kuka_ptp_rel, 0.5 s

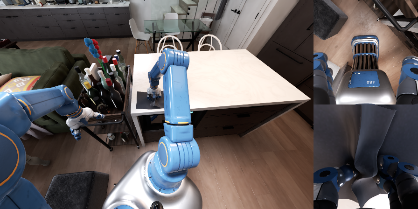R joints 38 40 -3 89 -19 39 -66, 420 -495 22, 2 2 -100, 78 63 3, 23, tips 0 -23 113, 15 23 116, -15 23 116. L joints -52 43 -32 97 4 54 113, 447 -25 195, 0 0 -100, 0 -100 0, 115, tips 0 72 116, 15 -71 117, -15 -71 117. Torso joints 267. Camera 28 -57 684, 39 -47 -79, -77 -64 0

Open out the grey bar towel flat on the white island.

R: PTP_REL {A1 0.23, A2 -0.47, A3 0.05, A4 0.33, A5 0.03, A6 0.08, A7 -0.25}
R: GRIP(35.4)
R: SET_thumb({thumb_x 0.0, thumb_y -6.6, thumb_z 0.9})
R: SET_index({index_x 0.0, index_y 5.6, index_z 0.9})
R: SET_middle({middle_x 0.0, middle_y 6.4, middle_z 0.5})
L: PTP_REL {A1 -0.02, A2 -0.04, A3 -0.01, A4 0.05, A5 -0.01, A6 -0.02, A7 0.01}
